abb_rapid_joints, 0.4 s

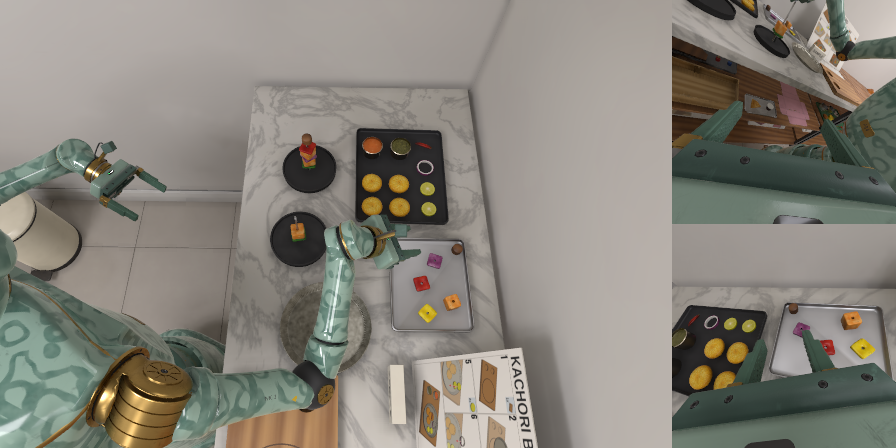R joints 34 39 -9 101 36 -106 -96, 576 -498 133, 55 -56 -62, -71 -70 0, 50. L joints 29 51 -37 101 -78 72 -78, 415 149 68, -3 -94 -33, -92 -11 39, 110. Torso joints 315. Base. Camera 183 -487 1039, 36 16 -92, 43 -90 1
T_ROB_R: MoveAbsJ [33.5,38.8,-8.8,101.4,35.7,-106.4,-95.7], vmax, fine, tool0;
T_ROB_R: g_MoveTo 50.2;
T_ROB_L: MoveAbsJ [28.5,51.5,-37.1,101.3,-78.0,72.3,-77.8], vmax, fine, tool0;
T_ROB_L: g_MoveTo 110.0;
Set_torso [315.0];
Set_base [0.0,0.0,0.0];

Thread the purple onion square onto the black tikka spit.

T_ROB_R: MoveAbsJ [42.8,33.3,-11.7,83.5,24.5,-108.3,-85.7], vmax, fine, tool0;
T_ROB_L: MoveAbsJ [28.5,51.5,-37.1,101.2,-78.0,72.3,-77.9], vmax, fine, tool0;
Set_base [0.0,-0.1,0.0];
